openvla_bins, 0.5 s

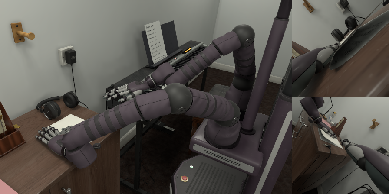R -85 50 1141, -41 81 42, -87 -21 -45, 32, tips 61 118 83, 27 159 110, 4 171 116, -18 161 111, -41 133 100. L -355 238 968, -42 61 67, 59 75 -31, 32, tips 60 -118 83, 27 -160 109, 4 -170 116, -18 -161 111, -41 -136 96. Camera 1409, 5 -87 -49

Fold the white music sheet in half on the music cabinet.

128 128 128 128 128 128 70 128 128 128 128 128 128 128 128 128 128 128 128 128 128 128 152 106 101 131 134 121 69 128 127 128 128 128 127 128 128 128 128 128 128 128 128 128
